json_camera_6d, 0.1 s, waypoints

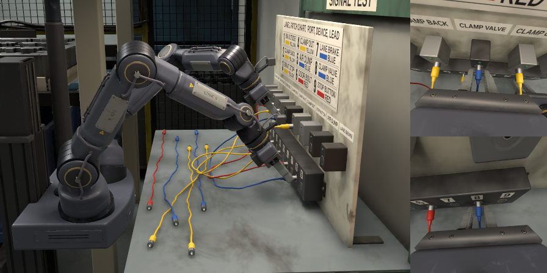R 231 111 1306, 64 73 24, 4 27 -96, 25. L 223 -65 1436, 64 73 24, 4 28 -96, 25. Base. Camera 532, 0 -96 -28
{"right": {"position": [0.231, 0.111, 1.306], "rotation": [0.769, -0.623, -0.144, 0.043, 0.275, -0.961], "gripper": 0.025}, "left": {"position": [0.223, -0.065, 1.436], "rotation": [0.771, -0.619, -0.148, 0.041, 0.281, -0.959], "gripper": 0.025}, "base": [0.000, 0.000, 0.000]}

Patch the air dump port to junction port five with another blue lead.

{"right": {"position": [0.180, 0.063, 1.286], "rotation": [0.767, -0.625, -0.145, 0.042, 0.274, -0.961], "gripper": 0.029}, "left": {"position": [0.163, -0.095, 1.436], "rotation": [0.771, -0.620, -0.147, 0.042, 0.279, -0.959], "gripper": 0.029}, "base": [0.001, 0.000, 0.000]}
